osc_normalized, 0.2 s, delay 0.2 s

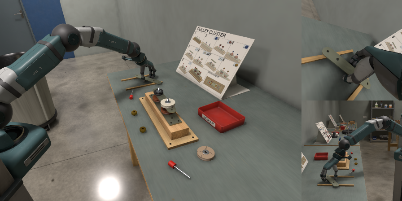R 732 -335 16, 1 2 -100, 87 -49 0, 47, tips 15 16 124, 21 78 125, 4 79 125. Base. Camera -323 -593 505, 84 20 -51, 19 -98 -7

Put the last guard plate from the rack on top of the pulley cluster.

[0.000, 0.000, 0.000, 0.000, 0.000, 0.000, 0.18, 0.000, 0.018, 0.000, 0.000, -0.017, 0.000, 0.000, -0.016, 0.000, 0.000, 0.000, 0.000]
